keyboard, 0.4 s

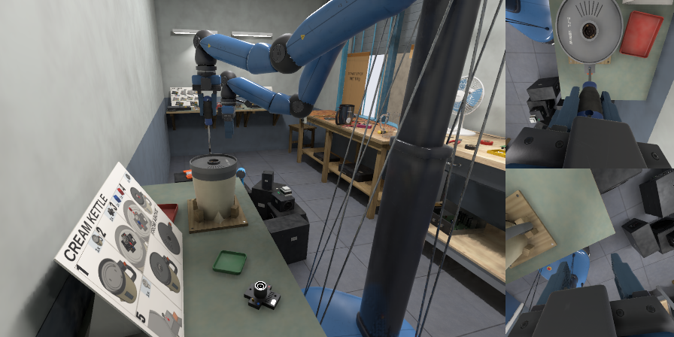R -100 264 1155, 0 100 0, 3 0 100, 65. L -157 141 958, -1 100 0, -100 -1 -8, 33. Base. Camera 507, 0 35 94, 100 -1 0

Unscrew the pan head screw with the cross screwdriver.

L> r3 x33
